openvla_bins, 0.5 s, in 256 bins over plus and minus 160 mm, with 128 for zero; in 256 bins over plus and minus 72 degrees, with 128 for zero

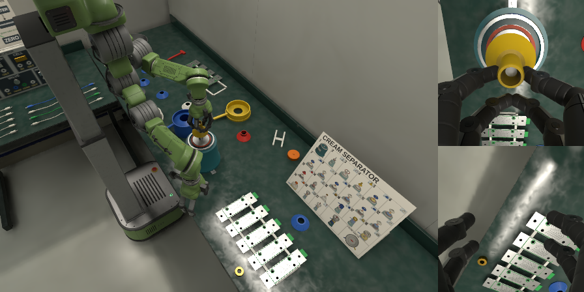R -88 204 1045, 2 64 77, 42 -70 57, 79, tips 19 -47 147, 18 48 147, -18 48 147, -18 -48 147. L -74 -81 1222, 2 64 77, 83 -45 34, 19, tips 18 16 146, 18 -19 146, -18 -3 146, -18 7 146. Base. Camera 1919, -2 -64 -77

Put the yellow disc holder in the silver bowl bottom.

128 128 128 128 128 128 159 128 128 128 128 128 128 128 128 128 128 128 128 129 142 145 128 128 128 9 128 128 128 128 128 128 128 128 128 128 128 128 128 128 128
